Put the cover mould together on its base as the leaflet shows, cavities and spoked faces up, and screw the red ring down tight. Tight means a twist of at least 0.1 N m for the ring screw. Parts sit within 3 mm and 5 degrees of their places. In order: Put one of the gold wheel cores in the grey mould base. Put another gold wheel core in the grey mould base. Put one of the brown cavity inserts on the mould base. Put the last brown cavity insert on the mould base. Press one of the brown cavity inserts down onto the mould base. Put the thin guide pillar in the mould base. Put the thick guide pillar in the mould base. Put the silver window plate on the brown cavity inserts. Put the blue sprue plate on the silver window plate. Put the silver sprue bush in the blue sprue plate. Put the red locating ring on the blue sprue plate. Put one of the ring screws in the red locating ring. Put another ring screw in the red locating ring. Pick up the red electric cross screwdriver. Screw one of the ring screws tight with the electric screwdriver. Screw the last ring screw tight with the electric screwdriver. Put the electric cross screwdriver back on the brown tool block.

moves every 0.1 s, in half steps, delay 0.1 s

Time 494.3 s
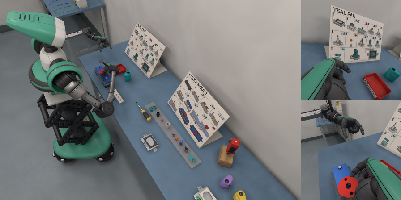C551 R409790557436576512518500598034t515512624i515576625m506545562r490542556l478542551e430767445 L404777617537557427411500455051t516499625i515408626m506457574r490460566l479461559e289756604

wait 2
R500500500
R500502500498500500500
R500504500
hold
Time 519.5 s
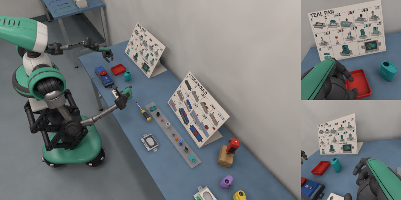C551 R453777494451558565580500561030t516516607i516578608m506544574r490540566l479539560e383780423 L420774575532589467428500430008t515469624i515437625m506457575r490460567l479461560e309764594

hold
R500500500
hold
Lt500503501i499495501
Lt500514502i499483502
Lt501526502i499472501
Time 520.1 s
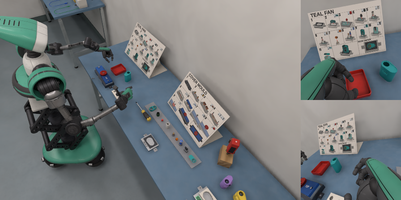C551 R453777494450558565580500561030t516516607i516578608m506544574r490540566l479539560e384780423 L420774575532589467428500430009t515470624i515436626m506457575r490460567l479461560e309764594

Lt500536498i499465497
Lt501528497i501474496
Lt500518497
hold
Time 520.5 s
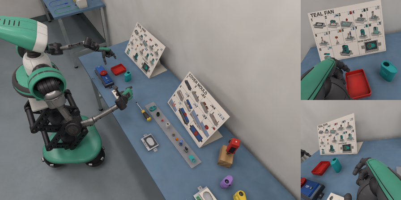C551 R453777494450558565580500561030t516516607i516578608m506544574r490540566l479539560e384780423 L420774575532589467428500430062t515505625i514399625m506457575r490460567l479461560e309764594

hold
hold
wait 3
B499499501
B496495507
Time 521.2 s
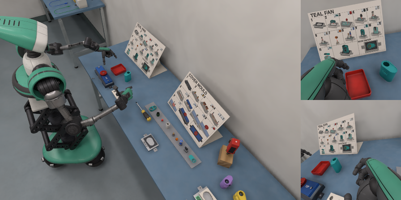C551 R453777494450558565580500561030t516516607i516578608m506544574r490540566l479539560e384780423 L420774575532589467428500430071t515512623i515395623m506457575r490460567l479461560e309764594

B491489516
B485481526
B480474534
B476468543
